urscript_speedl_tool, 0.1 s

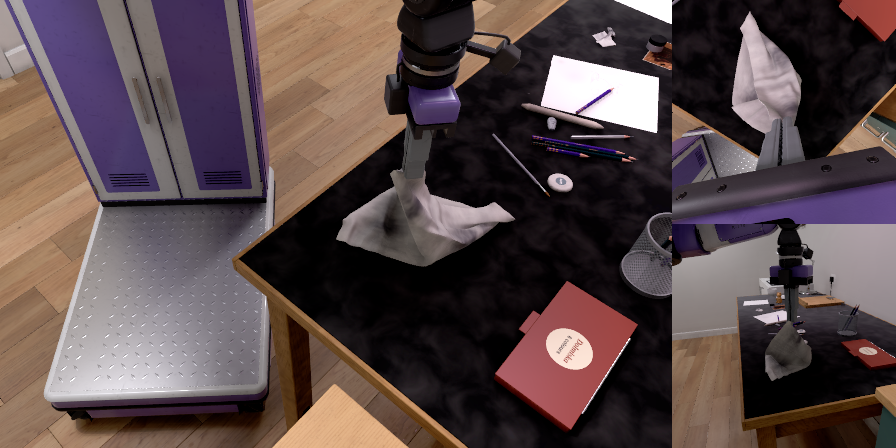R 107 514 530, 0 100 0, 13 0 -99, 2. Camera 1436, 1 77 64, 100 -1 0

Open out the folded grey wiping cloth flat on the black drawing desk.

speedl(in_tool([-0.016, 0.194, -0.005, 0.00, 0.00, 0.00]), a=5)
rq_move(251)
